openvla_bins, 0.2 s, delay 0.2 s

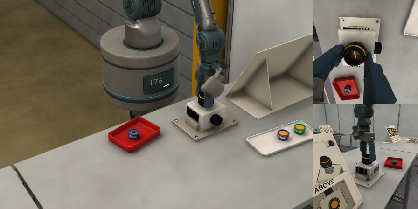R 183 -5 1804, 1 84 54, 32 51 -80, 55. Base. Camera 1082, -1 -84 -54

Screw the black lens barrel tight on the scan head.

126 129 128 128 142 137 129 128 128 128
